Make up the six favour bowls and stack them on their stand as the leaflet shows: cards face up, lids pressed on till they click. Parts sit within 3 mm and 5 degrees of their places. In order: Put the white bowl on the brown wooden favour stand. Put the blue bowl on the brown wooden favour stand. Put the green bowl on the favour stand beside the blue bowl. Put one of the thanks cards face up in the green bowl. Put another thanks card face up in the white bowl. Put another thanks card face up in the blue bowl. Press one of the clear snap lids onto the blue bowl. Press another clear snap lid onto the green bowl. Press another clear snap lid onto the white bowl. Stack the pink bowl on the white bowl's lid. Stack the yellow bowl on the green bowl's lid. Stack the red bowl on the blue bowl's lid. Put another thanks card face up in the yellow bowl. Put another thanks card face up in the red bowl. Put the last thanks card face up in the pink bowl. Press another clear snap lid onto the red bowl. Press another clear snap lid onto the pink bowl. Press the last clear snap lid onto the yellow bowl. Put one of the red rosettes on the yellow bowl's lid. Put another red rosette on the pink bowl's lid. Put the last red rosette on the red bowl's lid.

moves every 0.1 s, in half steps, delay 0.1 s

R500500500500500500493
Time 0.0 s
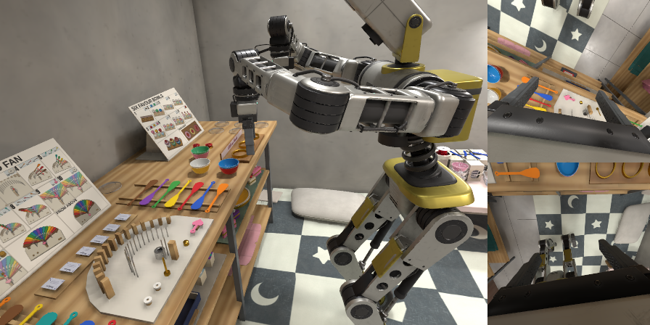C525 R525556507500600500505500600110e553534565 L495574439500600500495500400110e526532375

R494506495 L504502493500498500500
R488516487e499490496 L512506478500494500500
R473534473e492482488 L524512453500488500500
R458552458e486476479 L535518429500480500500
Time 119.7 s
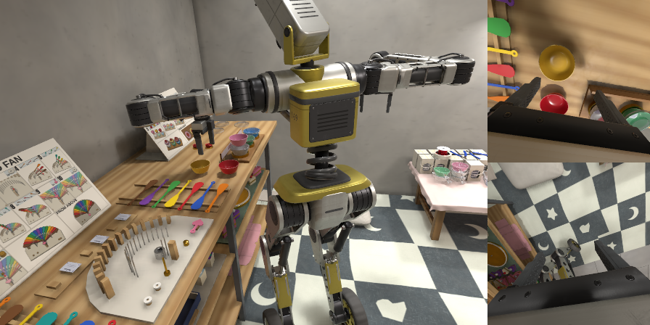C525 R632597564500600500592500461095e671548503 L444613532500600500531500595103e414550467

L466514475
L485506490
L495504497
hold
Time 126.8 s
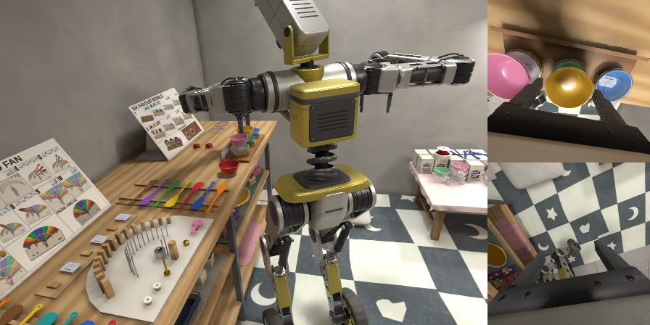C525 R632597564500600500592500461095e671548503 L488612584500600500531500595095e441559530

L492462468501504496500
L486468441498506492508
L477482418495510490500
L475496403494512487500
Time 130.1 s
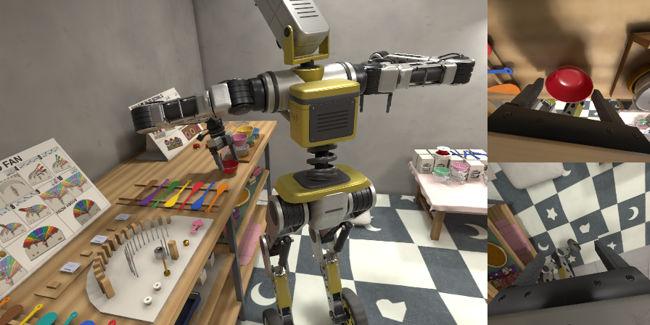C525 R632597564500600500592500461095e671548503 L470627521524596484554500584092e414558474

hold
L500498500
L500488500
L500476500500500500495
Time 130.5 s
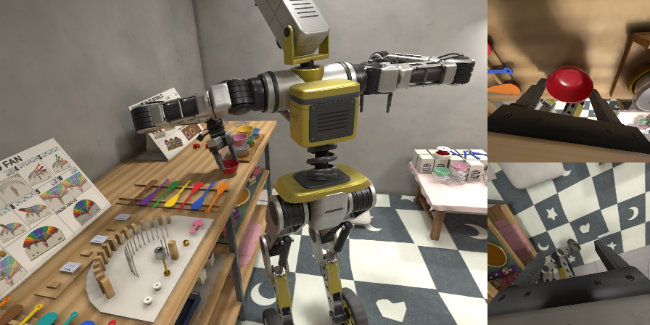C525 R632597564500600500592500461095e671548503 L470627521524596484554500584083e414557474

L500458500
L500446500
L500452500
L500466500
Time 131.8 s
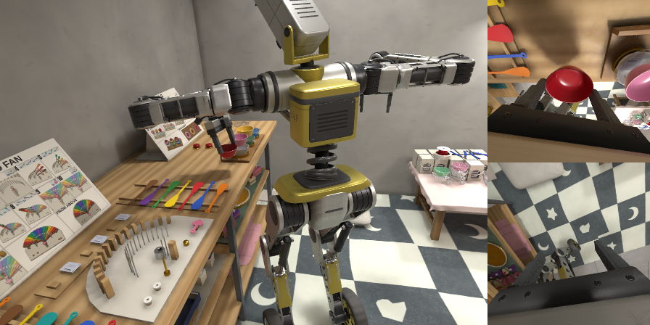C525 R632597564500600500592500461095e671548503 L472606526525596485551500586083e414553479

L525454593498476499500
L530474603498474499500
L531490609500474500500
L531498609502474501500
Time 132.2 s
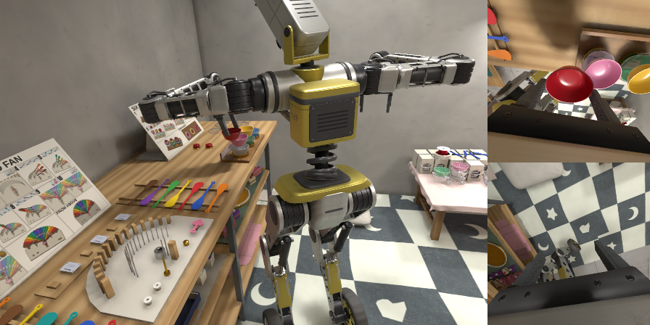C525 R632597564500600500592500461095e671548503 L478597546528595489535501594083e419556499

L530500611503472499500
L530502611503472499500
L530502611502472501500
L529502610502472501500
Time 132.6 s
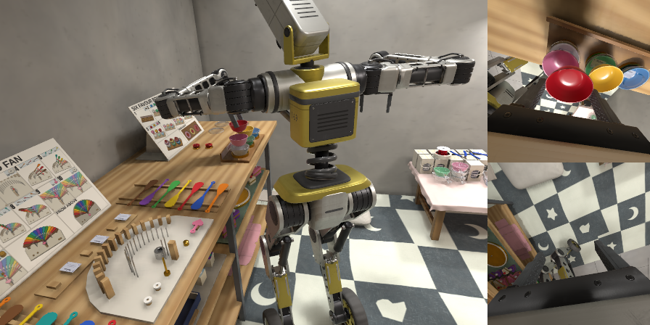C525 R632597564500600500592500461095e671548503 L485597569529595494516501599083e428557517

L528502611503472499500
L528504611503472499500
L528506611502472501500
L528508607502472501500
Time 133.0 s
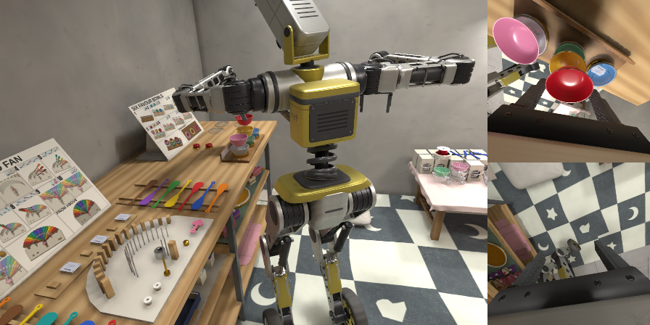C525 R632597564500600500592500461095e671548503 L491597592530595500495501600083e442556532

L525510597502474501500
L516512570502482501500
L507514540503490502500
L501510517
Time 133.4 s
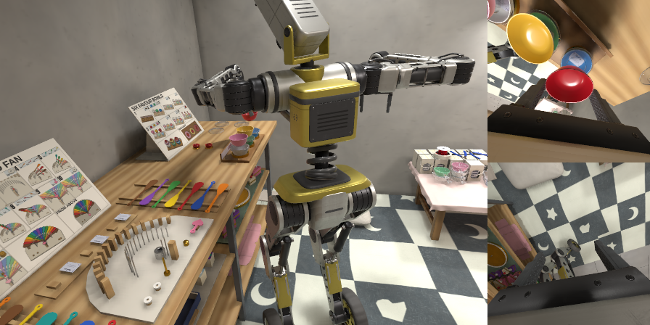C525 R632597564500600500592500461095e671548503 L496599610529596504480501598083e455554540

L498506506
L499502502
hold
hold
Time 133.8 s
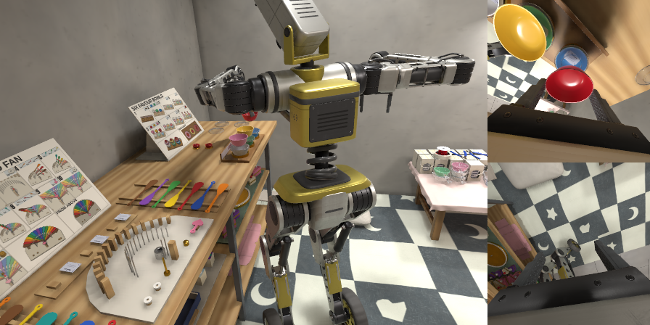C525 R632597564500600500592500461095e671548503 L496600611528596506479500598083e456555540

L500510500501500498500
L501524503
L499540502
L499550502
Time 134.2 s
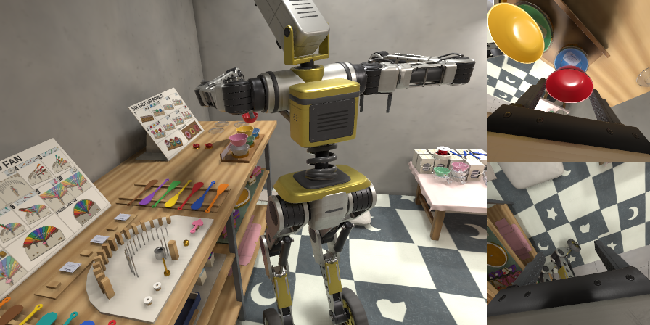C525 R632597564500600500592500461095e671548503 L496605612529595506479500598083e456557540

L500544500
L502528501
L500512500
L500504500500500500514
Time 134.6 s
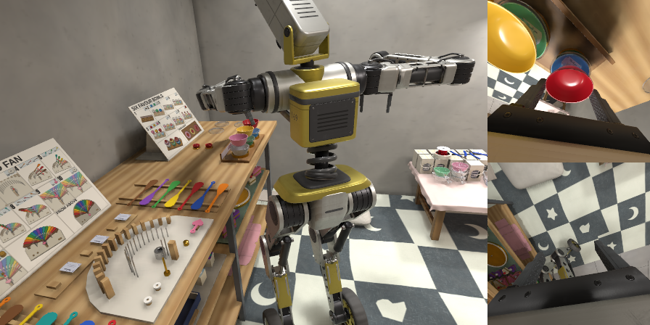C525 R632597564500600500592500461095e671548503 L496611612529595506479500598083e456560540

L500500500500500500512
hold
hold
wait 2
L498484499
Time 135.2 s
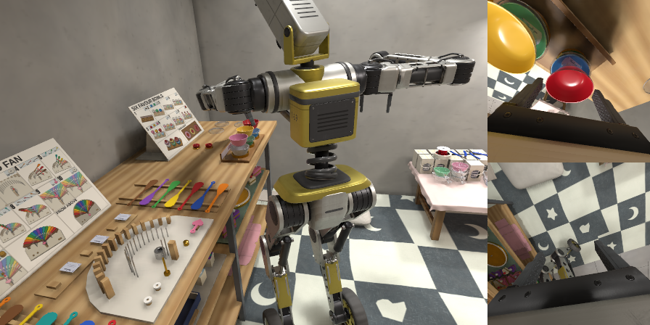C525 R632597564500600500592500461095e671548503 L496612611529595506479500598095e456560540

L494468494
L483460475500502500500
L471466450499504502460
L456482428499506502460
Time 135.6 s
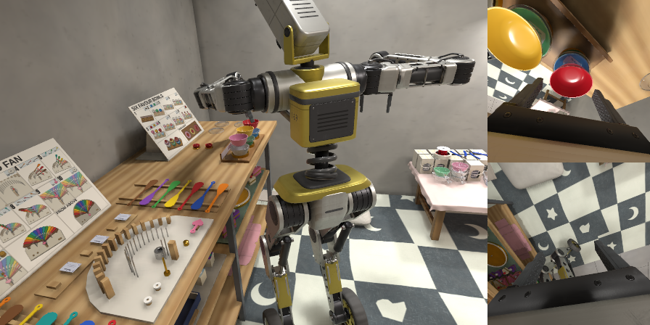C525 R632597564500600500592500461095e671548503 L494605608529596506480500598095e449558537

L447496413499506502460
L443506405499506502481
L441506404499508502500e424500419
L441506404496508502500e432492417
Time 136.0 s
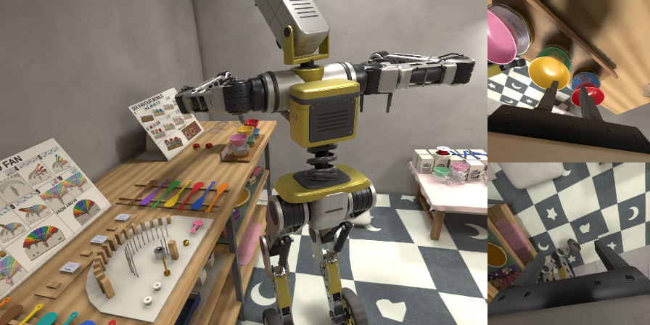C525 R632597564500600500592500461095e671548503 L482604590528596505484499599040e432558521

L441506404496508502500e440496413
L441508404498508503500e446496407
L441508404499508502500
L441508404499508502500
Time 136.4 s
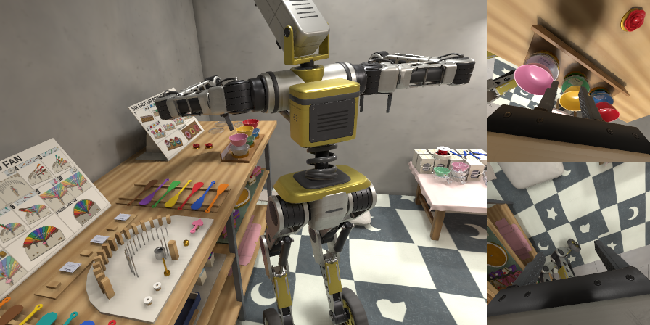C525 R632597564500600500592500461095e671548503 L470605570526597503490499599040e420557502

L441510404498508503500
L443510405498508503500
L443510405499508502500
L442510407499506502500
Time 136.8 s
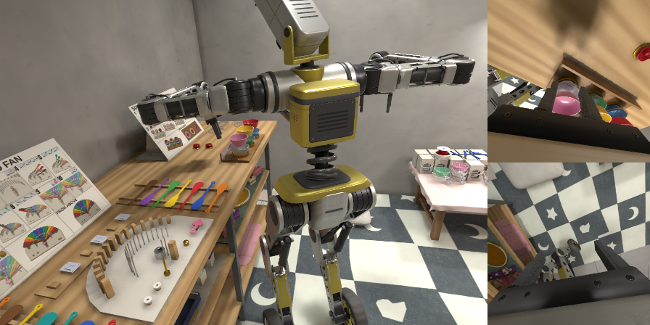C525 R632597564500600500592500461095e671548503 L457607550524597502495499600040e414553480

L440510406498506503500
L443510405498508503500
L443508405499508502500
L443510405499508502500
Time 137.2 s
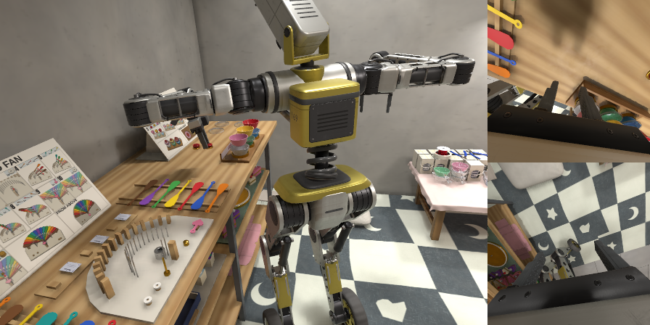C525 R632597564500600500592500461095e671548503 L445609530522597500500500600040e415546457

L442510407498506503500
L442510407498506503500e537464414
L442508407501508503500e543468420
L442508407501508503500e545470427
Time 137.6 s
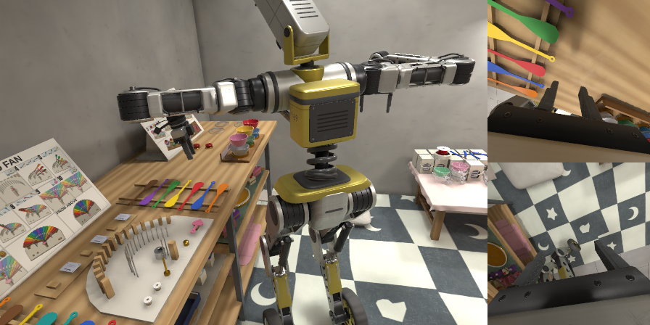C525 R632597564500600500592500461095e671549503 L432611510520598499505500600040e423538439

L442510407501508503500e545470439
L442510407498508503500e544476443
L440508406498506503500
L440510406501506503500
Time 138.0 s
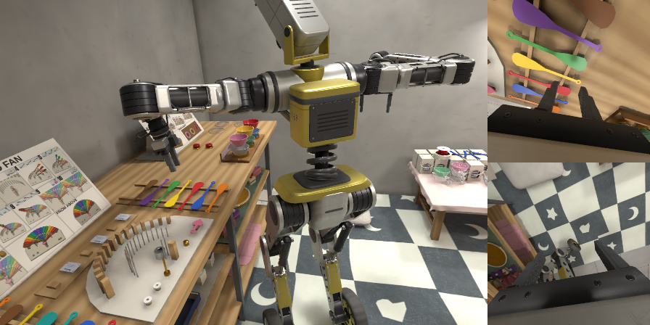C525 R632597564500600500592500461095e671548503 L419613490518598498511500599040e432533426

L443510405501508503500
L443508405501508503500
L442508407498508503500e525500476
L442510407499508504500e519506482
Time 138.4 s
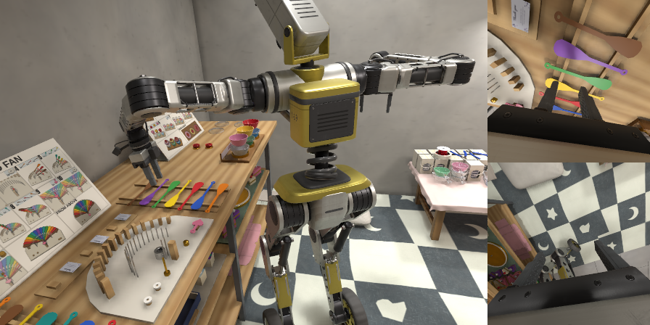C525 R632597564500600500592500461095e671548503 L406615470517599498516499599040e439531420

L442510407501508503500e514510485
L442510407501506503500e509510489
L443510408499506504500e504512493
L442512407499508504500e501518496
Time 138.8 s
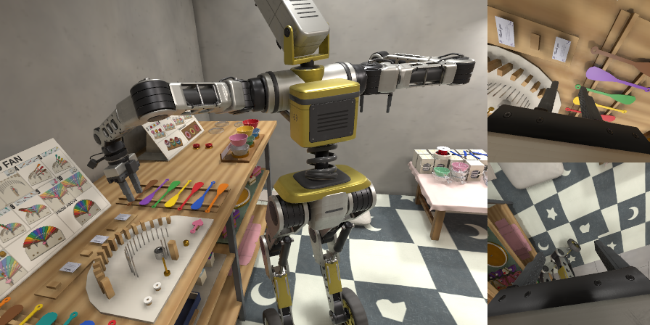C525 R632597564500600500592500461095e671548503 L394617450515599498521499598040e442533417

L442514407498508503500
L444516411501508503500
L447516417501508503500
L459512435
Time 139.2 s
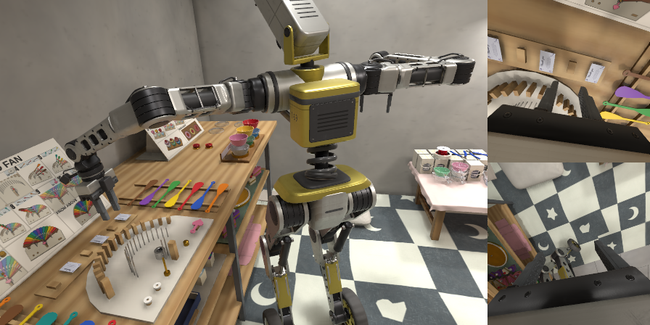C525 R632597564500600500592500461095e671548503 L382620431513599497526499597040e439538419

L474506459
L488502482499502502500
hold
hold
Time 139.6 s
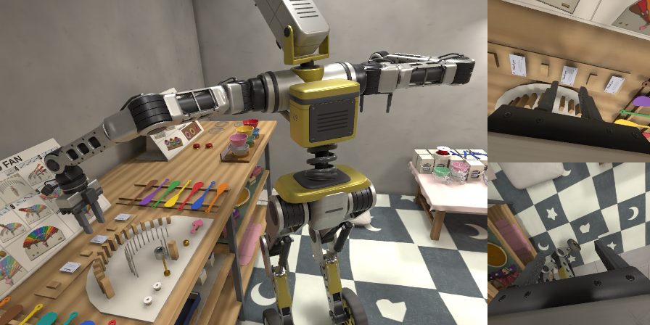C525 R632597564500600500592500461095e671548503 L377621423512599497528500596040e437540420

hold
L498500499
hold
hold
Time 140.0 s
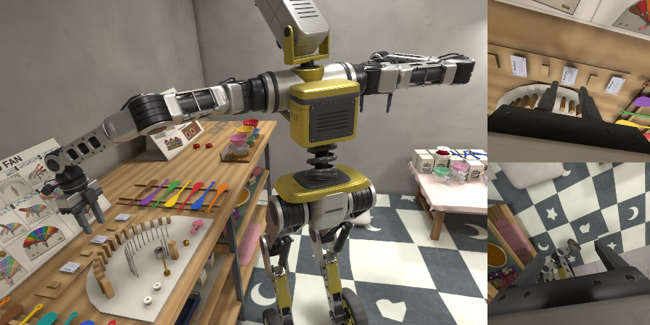C525 R632597564500600500592500461095e671548503 L377621423512599496528500596040e437540420

hold
L500512500500498500500
L501524498
L500538500
L500548500e495530504
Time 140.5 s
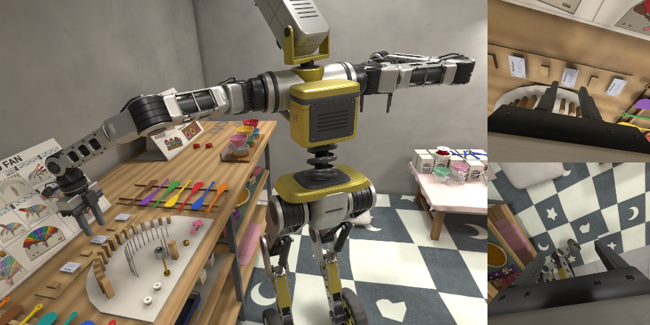C525 R632597564500600500592500461095e671548503 L377625423512599496527500596040e436543421

L499542502
L500526500
L500512500
hold
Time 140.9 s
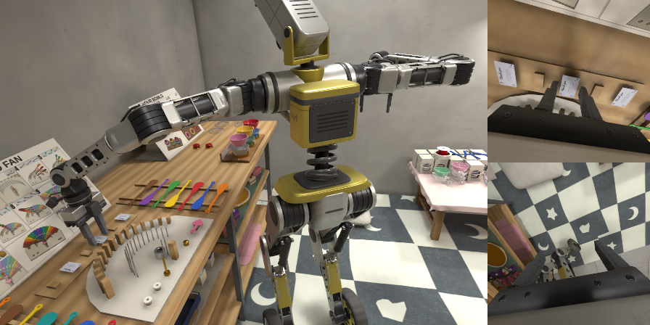C525 R632597564500600500592500461095e671549503 L377632423512599497527500596040e435547421

hold
L500500500502500501503
hold
L500500500500500500496
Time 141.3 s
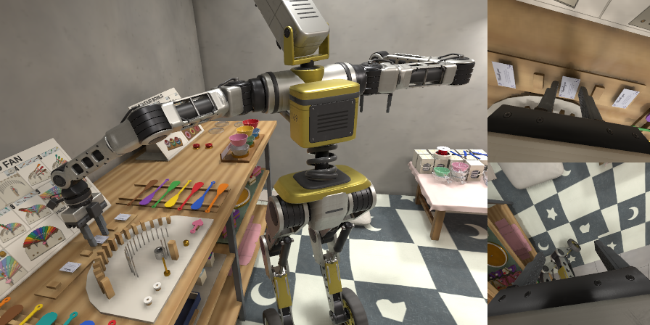C525 R632597564500600500592500461095e671549503 L377633423511599497527500596043e435547421

hold
L500500500500500500489
hold
hold
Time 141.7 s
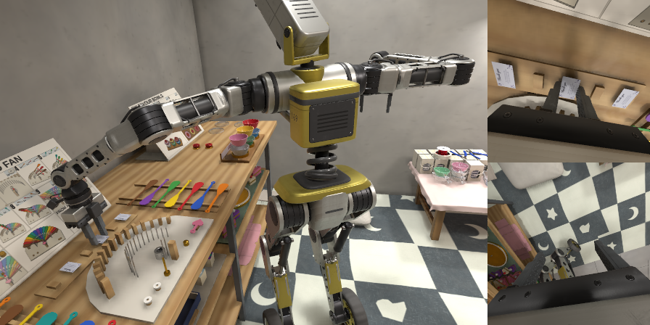C525 R632597564500600500592500461095e671549503 L377633423511599497527500596031e435547421

hold
L500492500500500500496
L500478500
L501468498
L501464498
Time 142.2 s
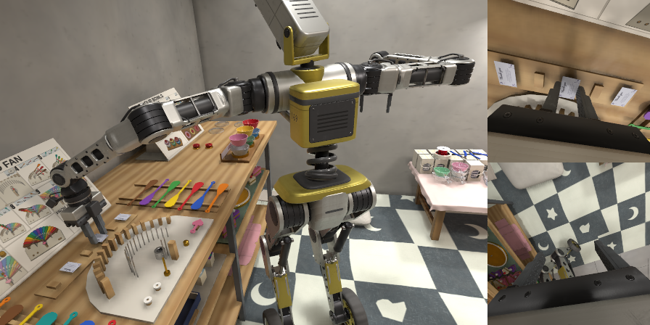C525 R632597564500600500592500461095e671549503 L376630423511599497527500596031e436545421

L500472500
hold
hold
hold
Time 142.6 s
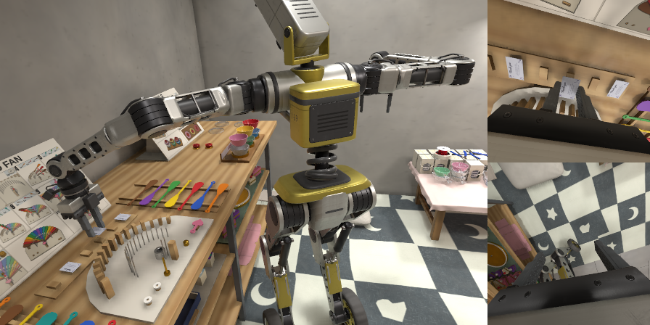C525 R632597564500600500592500461095e671549503 L377625423511599497527500596031e437543420

L500500500
L501498503
L508492513500502500500
L519484526500506500500
L535474549500514500500
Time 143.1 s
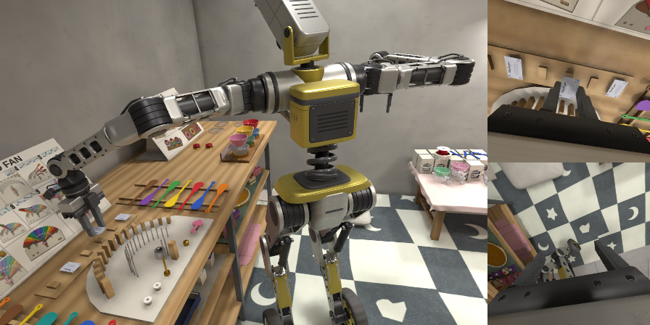C525 R632597564500600500592500461095e671549503 L378624425511599497528500596031e438540419

L548466570500520500500e529464481
L558468583500524500500e527466484
L561474590500524500500e520468492
L562484591501524498500e511476498
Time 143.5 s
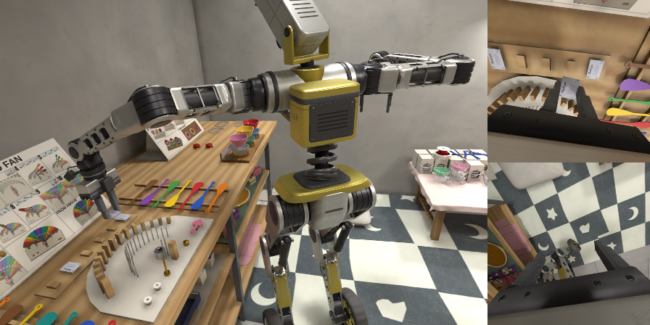C525 R632597564500600500592500461095e671548503 L388618440510599495542500591031e443533416

L562488591501526498500e499486504
L562490591501526498500e492492509
L563490594501524498500e487492513
L563492594500524500500e478498519
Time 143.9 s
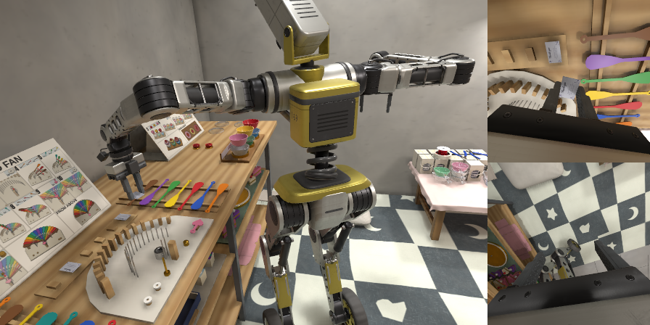C525 R632597564500600500592500461095e671548503 L402615459509599493559500581031e443530417

L561492593500526500500
L561492593501526498500
L562492591501526498500
L564490592500526500500
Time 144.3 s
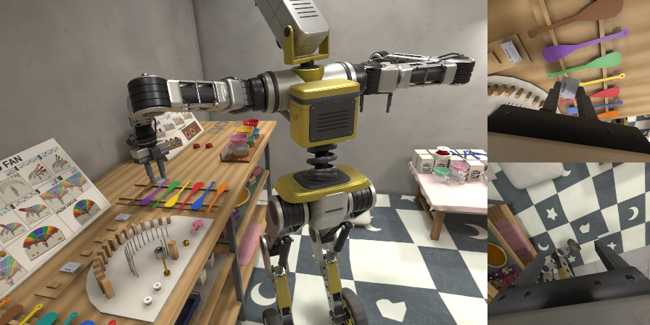C525 R632597564500600500592500461095e671548503 L415613479508599491573500569031e436530424

L561490593500524500500e448530550
L561492593501524498500
L561492593501526498500
L562490591500526500500
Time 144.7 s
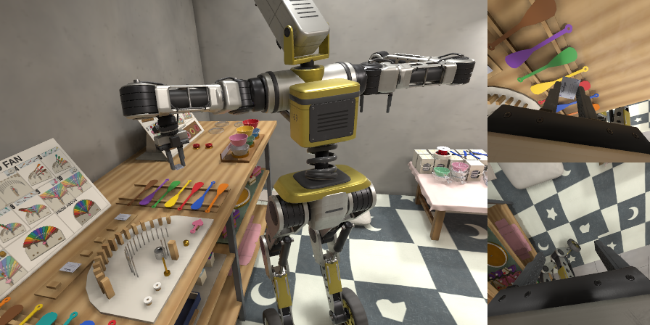C525 R632597564500600500592500461095e671548503 L429611498506599490584500554031e424537437

L561490593500526500500
L563492594500524500500
L561492593500524500500
L561490593501526498500
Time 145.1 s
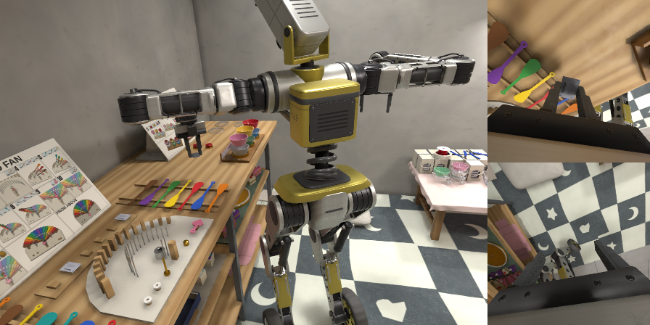C525 R632597564500600500592500461095e671548503 L442609518504599489593501537031e415547460

L561490593501526498500
L562492591500526500500
L563492594500524500500e515532630
L563492594500524500500e524520624
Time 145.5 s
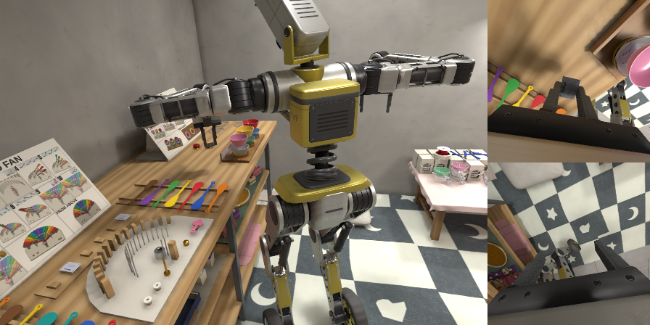C525 R632597564500600500592500461095e671548503 L456607537502599488598500519031e415556487

L563492594502526501500
L561496593502526501500
L562498591501526498500
L562500591501526498500
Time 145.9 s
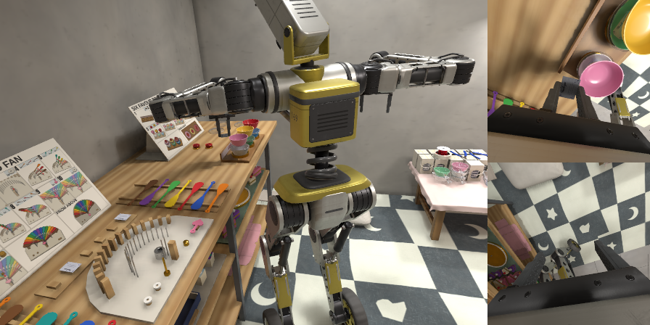C525 R632597564500600500592500461095e671548503 L469606557499599487600501501031e425559511

L563500594503526499500
L561500593502524501500
L556500587502522501500
L543500566503518499500
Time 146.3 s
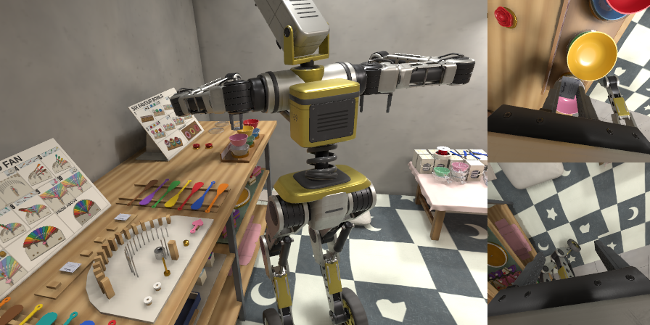C525 R632597564500600500592500461095e671548503 L482606576497599487598501482031e440559530

L528500542503512499500
L513502520501506498500
hold
hold
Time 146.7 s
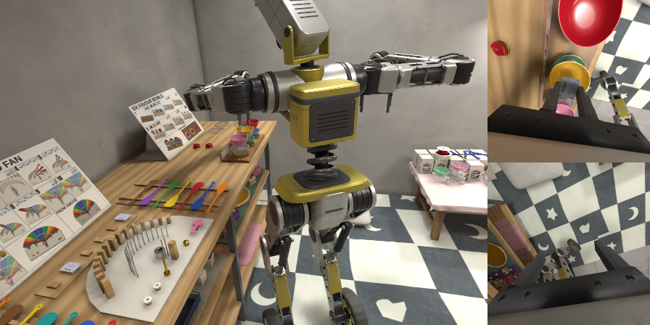C525 R632597564500600500592500461095e671548503 L488606584497599488597500475031e445558534

hold
hold
L498510499
L498524499
L500542500
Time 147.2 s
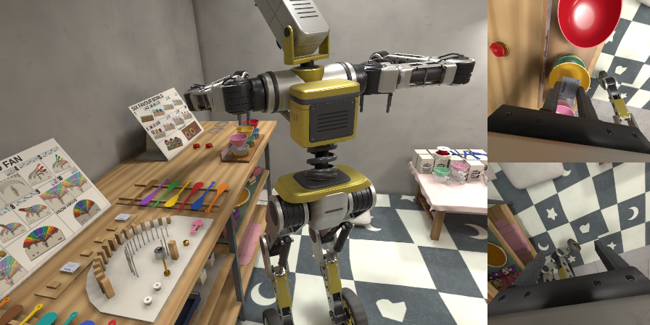C525 R632597564500600500592500461095e671548503 L488607584497599488597500475031e445559533

L500552500
L500546500
L500530500
L500514500
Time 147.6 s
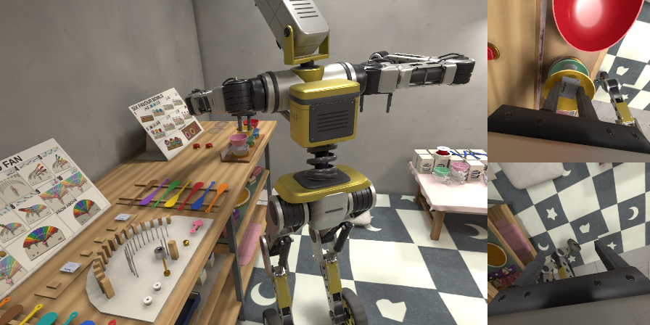C525 R632597564500600500592500461095e671548503 L488617584497599488597500475031e446563533

L500504500500500500514
hold
hold
L500498500500500500492
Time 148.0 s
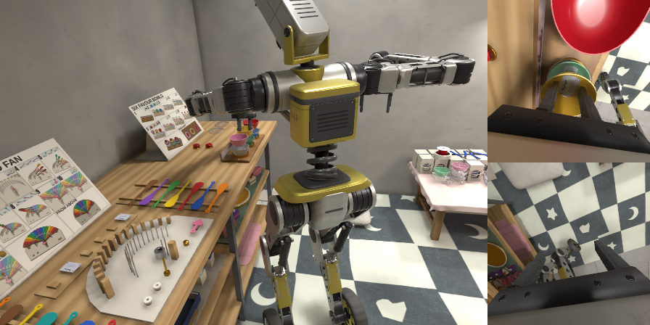C525 R632597564500600500592500461095e671548503 L487618584497599488597500475038e446564533

hold
L500500500500500500503
hold
hold
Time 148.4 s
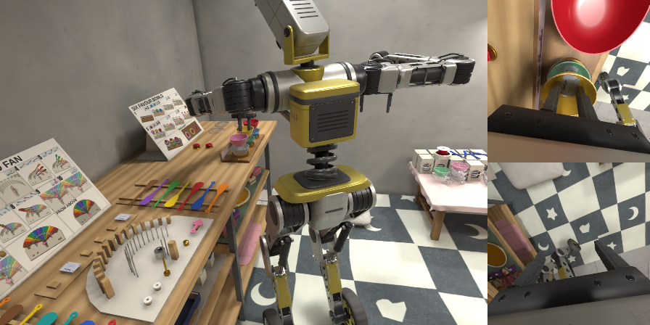C525 R632597564500600500592500461095e671548503 L487618584497599488597500475033e446564533

hold
hold
L500484500
L500464500
L495442492500498500500
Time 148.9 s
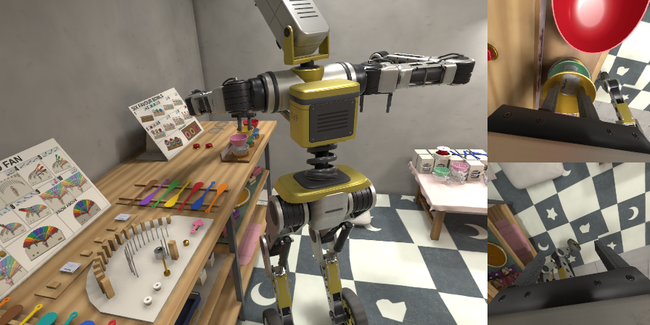C525 R632597564500600500592500461095e671548503 L488614584497599488597500475033e445562533

L486434481500494500500
L466452456502486501500e451464465
L450478434502478501507e430472440
L438498419501474498500e424492422
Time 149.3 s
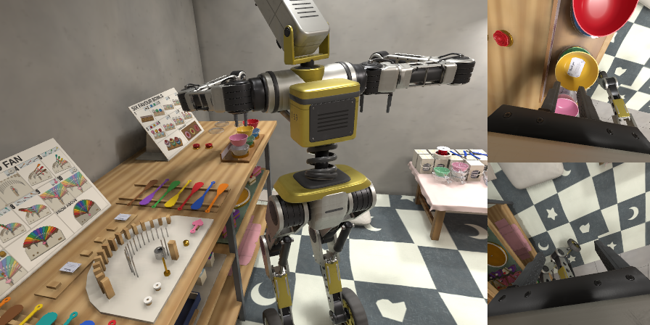C525 R632597564500600500592500461095e671548503 L481604576497599490599501484040e436556526

L435506412501472498500e426500409
L432508410500470500500
L432508410500470500500
L432508410500472500500
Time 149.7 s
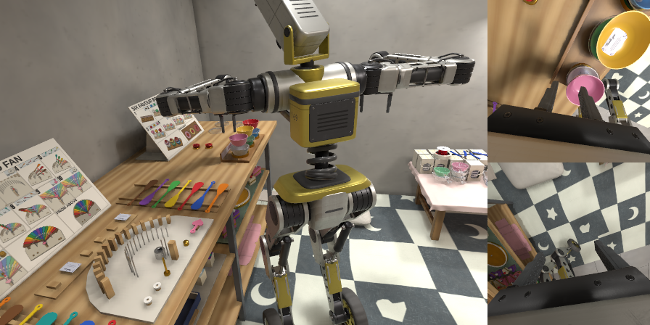C525 R632597564500600500592500461095e671548503 L467605557500600491600500505040e421555506

L434510411502472501500
L434512411502470501500
L433512413502470501500
L433514413500472500500
